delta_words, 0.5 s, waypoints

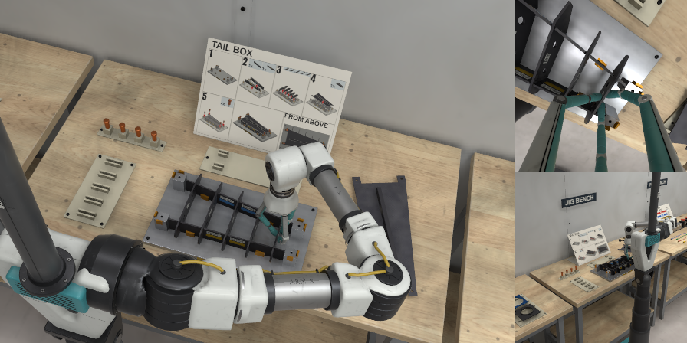R 138 1375 790, 4 100 -2, 96 -4 -26, 9, tips 0 -4 199, 12 8 199, -12 8 199. Base. Camera 1446, 5 81 58, 100 -6 0

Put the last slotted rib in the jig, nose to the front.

R right 1 down 17 away 1 tipaway 0 close 4t500510496i498492498m501492498 B500500500
